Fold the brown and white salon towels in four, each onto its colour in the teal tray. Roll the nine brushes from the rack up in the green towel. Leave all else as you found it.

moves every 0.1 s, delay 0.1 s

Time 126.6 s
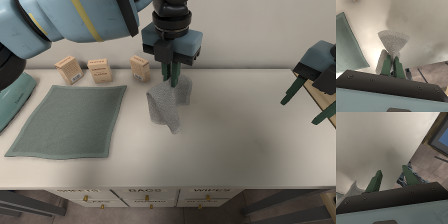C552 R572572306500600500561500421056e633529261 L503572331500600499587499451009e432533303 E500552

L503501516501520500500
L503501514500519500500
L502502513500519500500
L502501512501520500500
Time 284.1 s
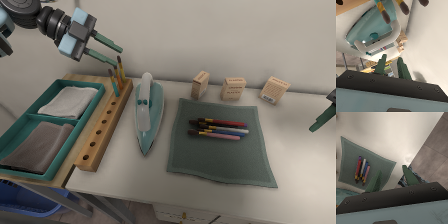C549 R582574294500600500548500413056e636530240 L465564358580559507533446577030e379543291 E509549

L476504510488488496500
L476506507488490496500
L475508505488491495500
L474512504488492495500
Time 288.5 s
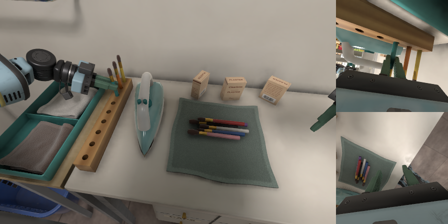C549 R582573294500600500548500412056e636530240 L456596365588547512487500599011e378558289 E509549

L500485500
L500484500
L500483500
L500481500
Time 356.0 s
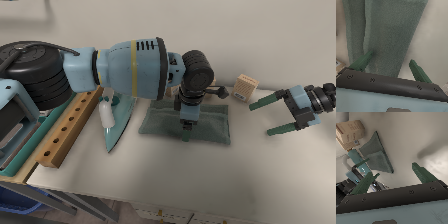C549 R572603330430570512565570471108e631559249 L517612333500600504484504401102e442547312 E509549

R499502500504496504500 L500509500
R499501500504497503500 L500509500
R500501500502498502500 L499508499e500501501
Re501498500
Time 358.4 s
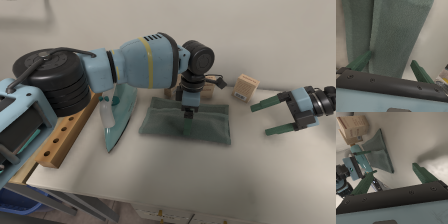C549 R572603330426566512563575480108e632560248 L517612337497598483484483403110e451549311 E509549

L500502500
hold
hold
hold
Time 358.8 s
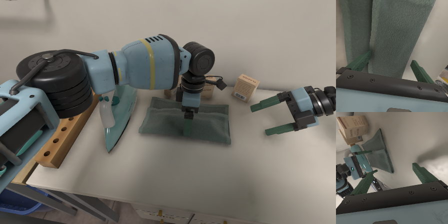C549 R572603330426566512563575480108e632560248 L517613337497598482484482403110e452550311 E509549

hold
L499500500
hold
L499501501
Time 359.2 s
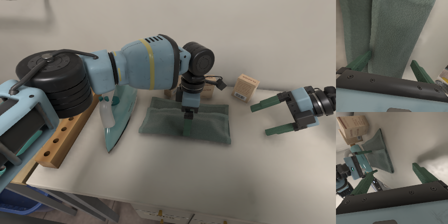C549 R572603330426566512563575480108e632560248 L517613337497598482484482403110e451550311 E509549

hold
L500500500
hold
hold
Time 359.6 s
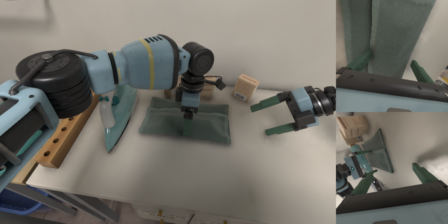C549 R572603330426566512563575480108e632560248 L517613337497598483484482403110e451550311 E509549

hold
L499500498
L499500495
L499500494
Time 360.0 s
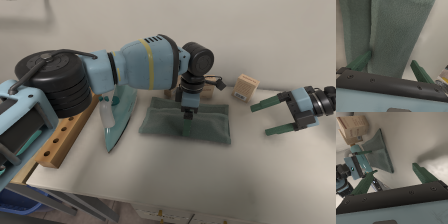C549 R572603330426566512563575480108e631560248 L517613337497598483484482403110e451550311 E509549

L499500495
L499500496
L499500497
L500501497502500499500
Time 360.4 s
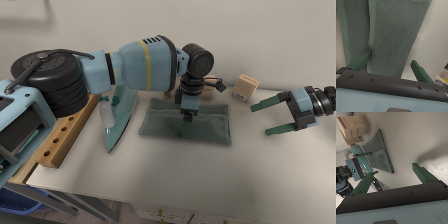C549 R572603330426566512563575480108e632560248 L516613335497598483484482403110e449550311 E509549

L500502498504500499500
L500502499505500499500
L500502499506500499500
L500503499506500499500e493495501
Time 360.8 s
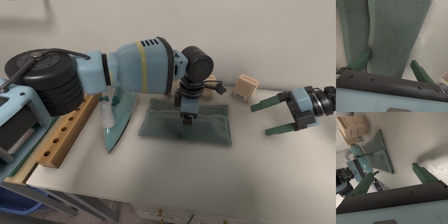C549 R572603330426566512563575480108e632560248 L516614334498599489484489402110e447550312 E509549

L500504500506500499500
L501504500506500499500
L500504500505500499500
hold
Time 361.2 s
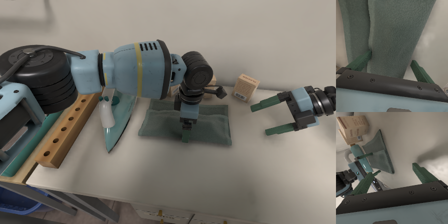C549 R572603330426566512563575480108e632560248 L517615334500600498484498401110e444548312 E509549

L500501501501500500500
hold
hold
L500500499500500500496
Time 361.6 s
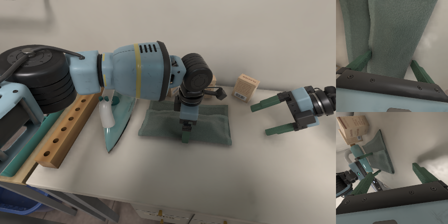C549 R572603330426566512563575480108e632560248 L517615334500600500484500401110e444548312 E509549

L500501498
L499501498500500500495
L499500498
L500500498499500500495
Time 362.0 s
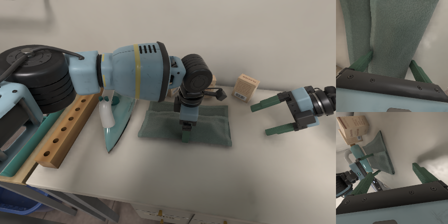C549 R572603330426566512563575480108e632560248 L516616334500600500484500401102e443548312 E509549

L500500498
L500500497500500500495
L500500498
L500500498500500500495
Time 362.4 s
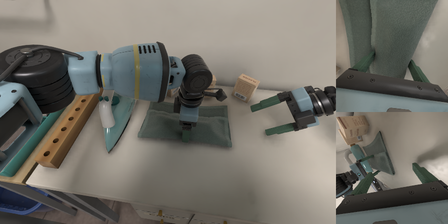C549 R572603330426566512563575480108e632560248 L516615333500600500484500401093e443548312 E509549

L499501498
L499501498500500500496
L500500497
L500500497500500500495
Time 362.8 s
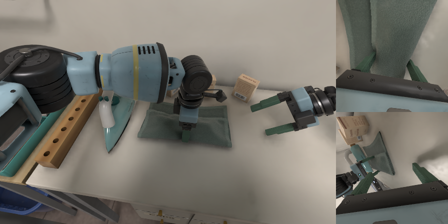C549 R572603330426566512563575480108e632560248 L516615332500600500484500401085e443548312 E509549

hold
L499501498500500500495
hold
L500500498500500500495
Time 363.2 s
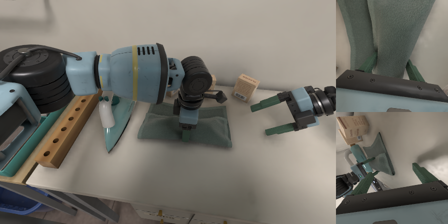C549 R572603330426566512563575480108e632560248 L516616331500600500484500401075e442548312 E509549

L500500498
L499500498500500500496
L499500498
L500501498500500500495
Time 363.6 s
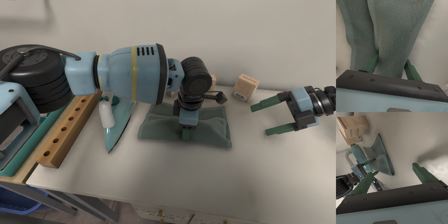C549 R572603330426566512563575480108e632560248 L516615330500600500484500401067e442548312 E509549

L500501498
L499501497500500500495
hold
L500501499500500500497
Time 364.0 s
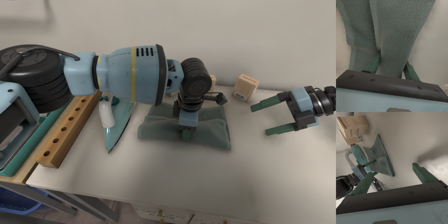C549 R572603330426566512563575480108e632560248 L516615329500600500484500401058e441548312 E509549

hold
hold
L500500500
L500500500500500500497
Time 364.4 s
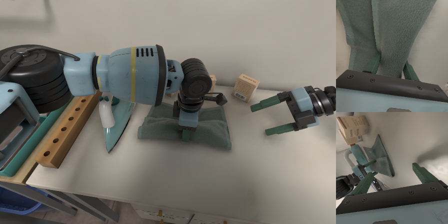C549 R572603330426566512563575480108e632560248 L516616329500600500484500401056e441548312 E509549

L500500501500500500496
hold
L500500501499500500497
L500500502500500500495
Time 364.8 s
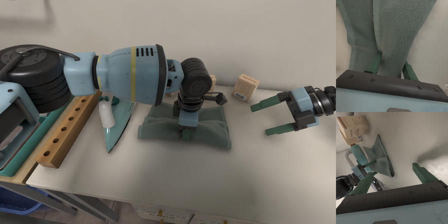C549 R572603330426566512563575480108e632560248 L516615329500600500484500401051e441548312 E509549

hold
L501501502500500500495
hold
L500500502500500500495
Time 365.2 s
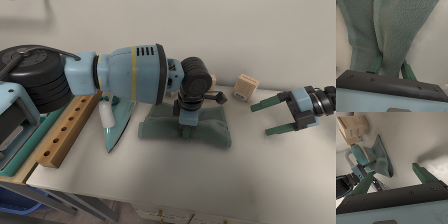C549 R572603330426566512563575480108e632560248 L516615330500600500484500401045e442548312 E509549

L500500502
L500501503500500500495
hold
L500500502
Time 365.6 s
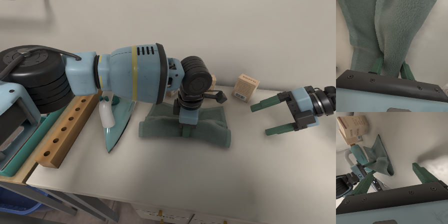C549 R572603330426566512563575480108e632560248 L516615331500600499484499401041e442548312 E509549

hold
L501501501501500500497
hold
L500500500500500500500
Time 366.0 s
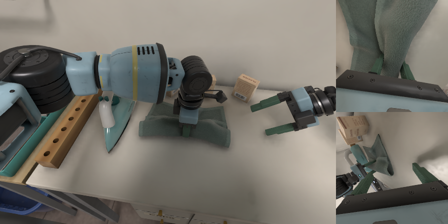C549 R572603330426566512563575480108e632560248 L516615331500600500484500401041e442548312 E509549

hold
hold
R493501501495503500495 L500501498
R485502503491506500500 L499501496
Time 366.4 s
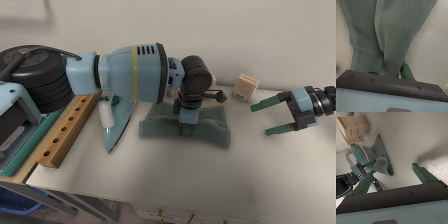C549 R572603330426566512563575479108e632560248 L516615331500600500484500401041e442548312 E509549

R482502504489507500495 L499501494
R483502503489508500500 L499500494
R483502502489508500495 L499500494
R483502502489508500500 L499500495
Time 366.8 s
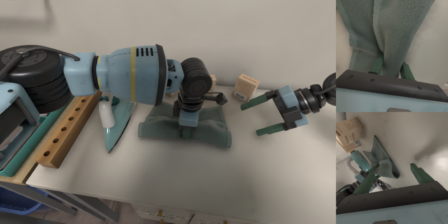C549 R564604331427567510559570460093e629560252 L516615328500600500484500401040e441548312 E509549

R483502502489507501495 L499500495e499496500
R483502502489507501500 L499500495
R482501503489508500495 L500500495
R483502503489508500500 L499500495
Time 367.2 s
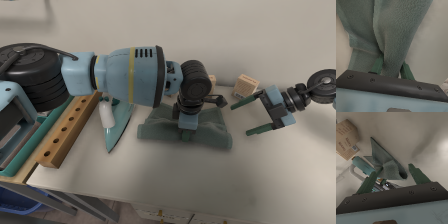C549 R557605332427568506553562442083e626560257 L515616326500600500484500401040e441548312 E509549

R483502503490507500495 L499500494
R483502503490507500500 L499500494
R483502503489508501495 L499500495
R483502503489508501500e491496511 L499500495
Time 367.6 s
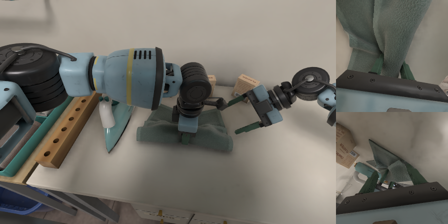C549 R549606334427569504545552427073e622560262 L515616324500600500484500401040e440548312 E509549

R483502503489508500495 L499500494
R482501503489507500500 L499500495
R482502502489507500495 L499500495
R482502502489508500500 L499500495
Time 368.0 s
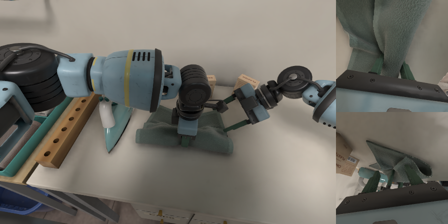C549 R541607335427568500536538415063e618559267 L514616322500600500484500401040e439548312 E509549

R483502502489508500495 L499499495
R483501503490508501500 L499499495
R482501503490507501495 L499500494
R482502502489507500500 L499500494
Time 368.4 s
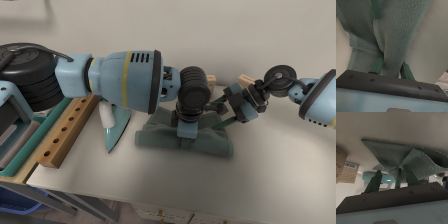C549 R534608336426568498525524406053e613559271 L514615320500600500484500401040e438547312 E509549

R482502502489508500495 L500500495
R482502502489508500500 L500499495
R483502503489507500495 L499500494
R484501503490507500500 L499500495
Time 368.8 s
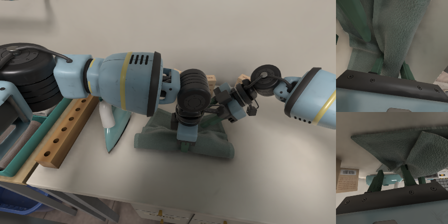C549 R526608337426567495514508401043e608559275 L514615317500600500484500401040e438547312 E509549

R490501502494505500495 L500500497
hold
R500500500500500501495
hold
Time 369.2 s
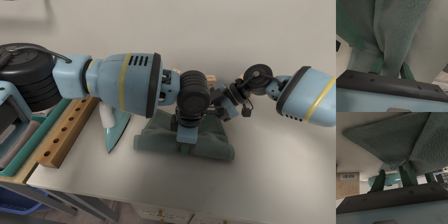C549 R522609338425566494508500400033e605559277 L514615316500600500484500401040e438548312 E509549

R500500499500500500495
hold
R500500500500500500495
hold
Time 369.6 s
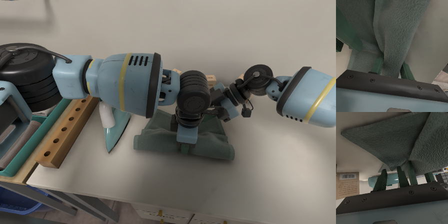C549 R522609338425566494508500400023e605559277 L514615316500600500484500401040e438548312 E509549

R499500500500500500495
hold
R500500500500500500495
hold
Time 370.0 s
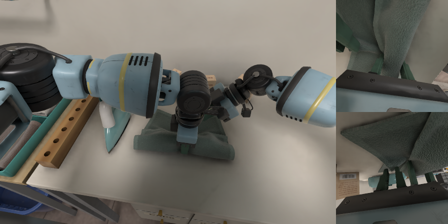C549 R522609338425566494508500400013e605559277 L514615316500600500484500401040e438548312 E509549

R500500500500500500496
R499500500
R494502501500500500497
R489503502
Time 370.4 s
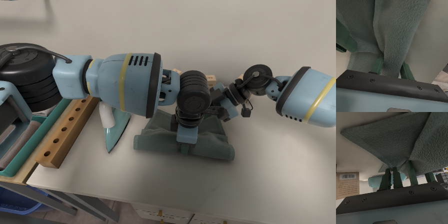C549 R522609338425566494508500400003e605559277 L514615316500600500484500401040e438548312 E509549

R487505502500500500497
R489505502e492499505
R491505501
R493504501501500500505
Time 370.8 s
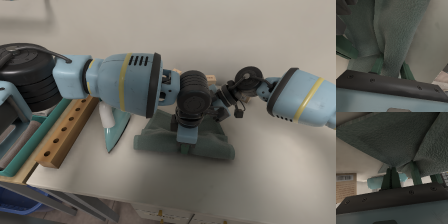C549 R517611339425566494508500400002e601560279 L514615316500600500484500401040e438547312 E509549

R495506501
R497506501
R498506500
R499507500
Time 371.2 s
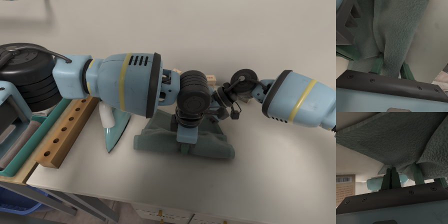C549 R515613339425566494508501400003e599561280 L514615316500600500484500401040e438547312 E509549

R499508500
R500508500
R500507500
hold
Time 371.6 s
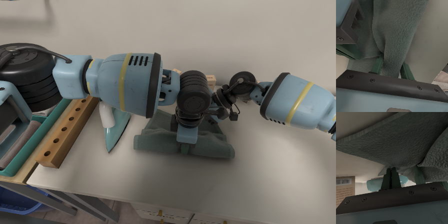C549 R515615339424565494508501400003e599562281 L514615316500600500484500401040e438548313 E509549

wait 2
L500500500500500500504
L499500499500500500510
L499500498
L499500498500500500505
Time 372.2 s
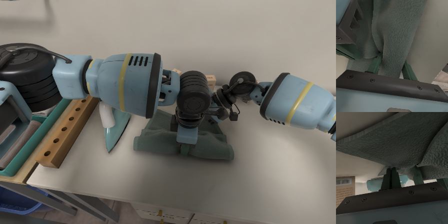C549 R515615339424565494508501400003e599562281 L514615316500600500484500401050e438548313 E509549

L500500498
L500500498
L500500497
L499500497
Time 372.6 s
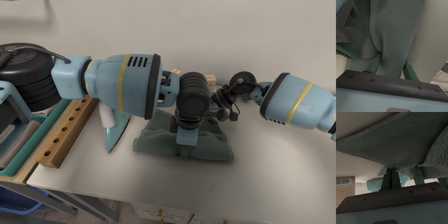C549 R515615339424565494508501400003e599562281 L513615315500600500484500401056e437548313 E509549

L499500497
L499500496
L499500496
L499500496
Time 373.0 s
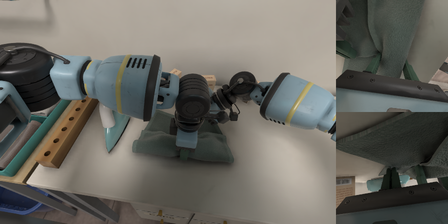C549 R515615339424565494508501400003e599562281 L513615313500600500484500401056e437547313 E509549

L499501495e500496500
L500501495
L500500495
L499500494
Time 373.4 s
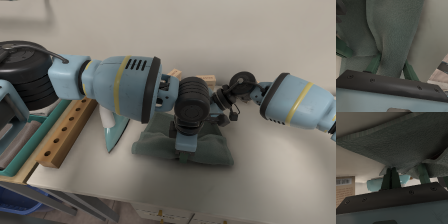C549 R515615339424565494508501400003e599562281 L513615311500600500484500401056e437547313 E509549

L498500494
L498500494
hold
hold
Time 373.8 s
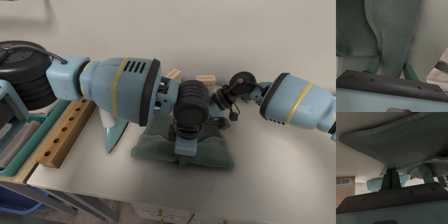C549 R515615339424565494508501400003e599562281 L512615308500600500484500401056e436547313 E509549

hold
hold
L500500498
L500500496
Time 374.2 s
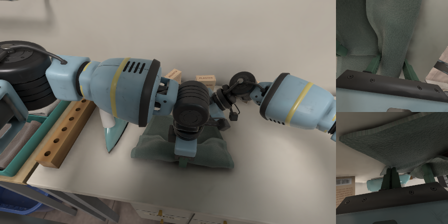C549 R515615339424565494508501400003e599562281 L512615308500600500484500401056e436547313 E509549

L499501496
L499501496
L499501496
L499500495
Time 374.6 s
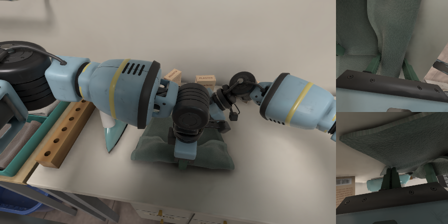C549 R515615339424565494508501400003e599562281 L512615306500600500484500401056e436547313 E509549

L499500495
L499500496
L500501498
L500501499
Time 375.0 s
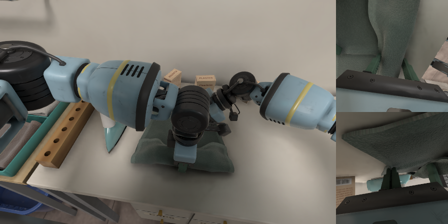C549 R515615339424565494508501400003e599562281 L511615304500600500484500401056e436547313 E509549

hold
hold
hold
hold
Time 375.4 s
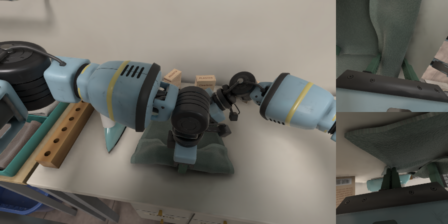C549 R515615339424565494508501400003e599562281 L511615304500600500484500401056e436547313 E509549

hold
hold
hold
hold
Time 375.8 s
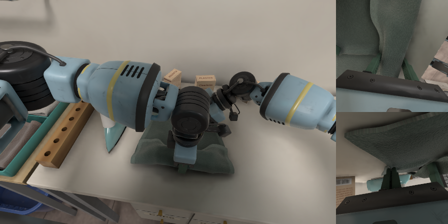C549 R515615339424565494508501400003e599562281 L511615304500600500484500401056e436547313 E509549

hold
hold
hold
hold
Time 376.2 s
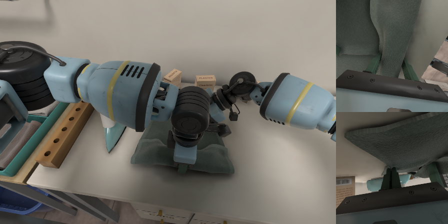C549 R515615339424565494508501400003e599562281 L511615304500600500484500401056e436547313 E509549

hold
hold
hold
hold
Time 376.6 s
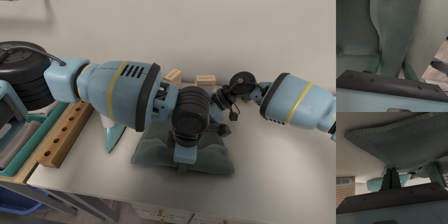C549 R515615339424565494508501400003e599562281 L511615304500600500484500401056e436547313 E509549

hold
hold
hold
hold
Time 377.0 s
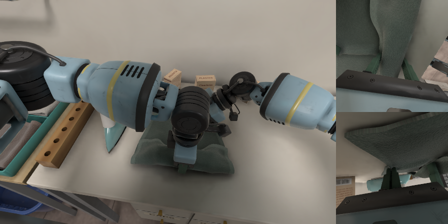C549 R515615339424565494508501400003e599562281 L511615304500600500484500401056e436547313 E509549

L500501501500500500496
L500501502
L500500503500500500496
hold
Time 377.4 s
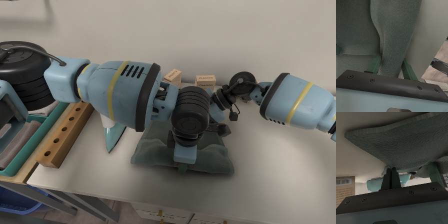C549 R515615339424565494508501400003e599562281 L511615304500600500484500401052e436547313 E509549

L500500503500500500496
hold
L501501503499500500496
hold
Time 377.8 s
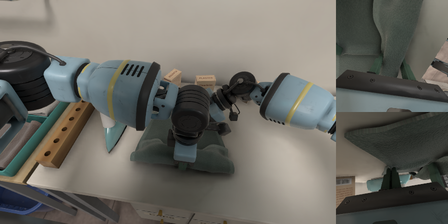C549 R515615339424565494508501400003e599562281 L512615305500600500484500401045e436547313 E509549

L500501502500500500496
hold
hold
hold
